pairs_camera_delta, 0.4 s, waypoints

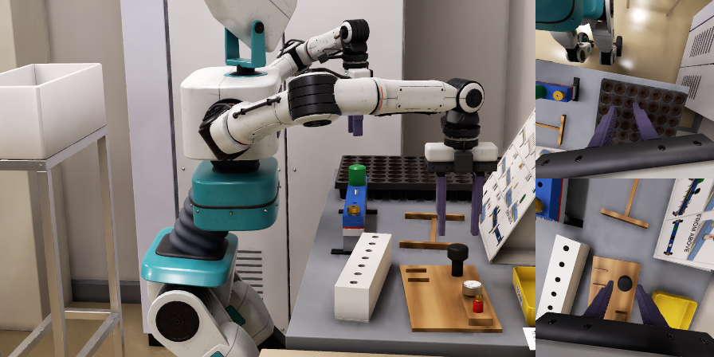R 368 96 1613, 2 97 26, 100 -1 -7, 52. L 233 -130 2220, 3 97 26, -17 -25 95, 38. Base. Camera 615, -3 -97 -25

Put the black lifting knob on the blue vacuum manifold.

R: position x=+3 y=+46 z=+10 rotation rx=+0.0 ry=-1.1 rz=-0.3 | L: position x=+0 y=+0 z=+0 | base forward=+0 left=+0 turn_left=+0.0
